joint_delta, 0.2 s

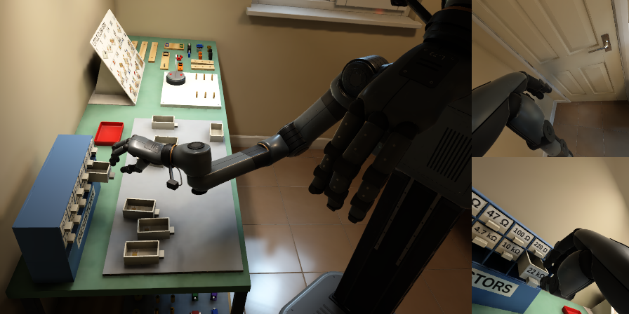R joints 5 27 2 85 -49 -53 80, 599 -559 164, 39 -56 -73, 42 -60 68, 14, tips 17 31 123, 25 63 124, 6 62 124, -13 42 61. L joints 106 52 -58 90 81 -98 60, 603 60 581, 0 0 -100, -100 0 0, 96, tips 17 13 122, 29 -106 123, 6 -107 125, -18 -107 121. Torso joints 701. Camera 923 182 812, -57 -55 -61, -75 65 11

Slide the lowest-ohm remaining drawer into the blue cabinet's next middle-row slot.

R484478482458390490611502t500500500i500501500m500500500r500499505 L500499499499499500500500
